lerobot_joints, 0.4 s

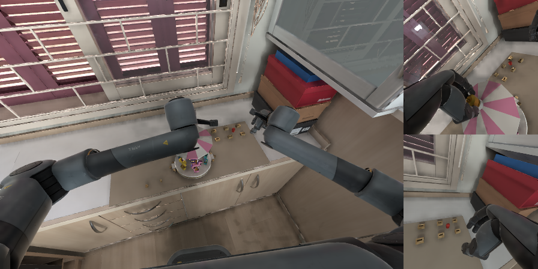R joints 12 61 -33 113 21 -61 90, 581 -297 185, 17 26 -95, 84 -54 0, 34, tips 16 22 124, 26 72 125, 6 72 124, -13 40 66. L joints 49 34 -64 114 23 -88 75, 536 -15 248, 0 1 -100, -100 9 0, 23, tips 16 -27 123, 25 -68 125, 6 -65 124, -13 -42 57. Torso joints 731. Base. Camera 126 -9 731, 63 -7 -78, -12 -99 0
{"right_j1.pos": 11.6, "right_j2.pos": 61.0, "right_j3.pos": -33.2, "right_j4.pos": 113.5, "right_j5.pos": 21.1, "right_j6.pos": -60.8, "right_j7.pos": 89.8, "right_grip.pos": 35, "right_thumb_x.pos": 16.3, "right_thumb_y.pos": 21.9, "right_thumb_z.pos": 123.5, "right_index_x.pos": 25.8, "right_index_y.pos": 72.0, "right_index_z.pos": 125.0, "right_middle_x.pos": 5.6, "right_middle_y.pos": 72.0, "right_middle_z.pos": 124.5, "right_ring_x.pos": -13.1, "right_ring_y.pos": 40.4, "right_ring_z.pos": 66.3, "left_j1.pos": 49.0, "left_j2.pos": 34.3, "left_j3.pos": -63.8, "left_j4.pos": 114.4, "left_j5.pos": 23.0, "left_j6.pos": -88.0, "left_j7.pos": 74.8, "left_grip.pos": 24, "left_thumb_x.pos": 16.4, "left_thumb_y.pos": -26.9, "left_thumb_z.pos": 123.2, "left_index_x.pos": 25.4, "left_index_y.pos": -67.8, "left_index_z.pos": 124.9, "left_middle_x.pos": 5.6, "left_middle_y.pos": -65.0, "left_middle_z.pos": 124.4, "left_ring_x.pos": -13.5, "left_ring_y.pos": -42.2, "left_ring_z.pos": 57.0, "t1.pos": 731.4, "forward.pos": 0.0, "left.pos": 0.0, "turn_left.pos": 0.0}

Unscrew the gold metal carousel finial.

{"right_j1.pos": 11.6, "right_j2.pos": 61.0, "right_j3.pos": -33.2, "right_j4.pos": 113.4, "right_j5.pos": 21.1, "right_j6.pos": -60.8, "right_j7.pos": 89.7, "right_grip.pos": 36, "right_thumb_x.pos": 16.4, "right_thumb_y.pos": 21.7, "right_thumb_z.pos": 123.5, "right_index_x.pos": 25.6, "right_index_y.pos": 72.0, "right_index_z.pos": 124.9, "right_middle_x.pos": 5.6, "right_middle_y.pos": 72.0, "right_middle_z.pos": 124.2, "right_ring_x.pos": -13.2, "right_ring_y.pos": 40.4, "right_ring_z.pos": 66.4, "left_j1.pos": 52.4, "left_j2.pos": 46.7, "left_j3.pos": -61.0, "left_j4.pos": 114.1, "left_j5.pos": 55.8, "left_j6.pos": -57.8, "left_j7.pos": 20.1, "left_grip.pos": 38, "left_thumb_x.pos": 16.4, "left_thumb_y.pos": -21.3, "left_thumb_z.pos": 123.2, "left_index_x.pos": 25.5, "left_index_y.pos": -73.3, "left_index_z.pos": 124.9, "left_middle_x.pos": 5.6, "left_middle_y.pos": -74.7, "left_middle_z.pos": 124.3, "left_ring_x.pos": -13.5, "left_ring_y.pos": -40.7, "left_ring_z.pos": 62.5, "t1.pos": 731.3, "forward.pos": 0.0, "left.pos": 0.0, "turn_left.pos": 0.0}
